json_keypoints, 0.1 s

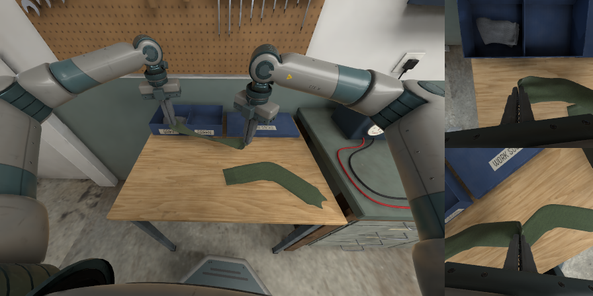R 544 -38 152, 3 4 -100, -61 -79 -5, 3. L 619 277 153, 1 -3 -100, 22 -98 3, 3. Base. Head 6 46. Camera 136 10 531, 68 8 -73, 11 -99 0
{"right": {"points": [540.3, -41.9, 272.2, 550.8, -28.5, 152.9, 536.6, -46.8, 151.8]}, "left": {"points": [617.7, 280.6, 272.8, 621.5, 265.6, 153.3, 616.5, 288.0, 152.5]}, "base": [0.0, 0.0, 0.000], "head": [0.112, 0.808]}

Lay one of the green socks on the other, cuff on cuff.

{"right": {"points": [533.6, -105.1, 272.3, 542.1, -93.5, 152.8, 530.1, -109.4, 152.0]}, "left": {"points": [606.5, 217.4, 273.8, 610.9, 200.1, 154.4, 605.1, 224.7, 153.4]}, "base": [0.0, 0.1, 0.000]}
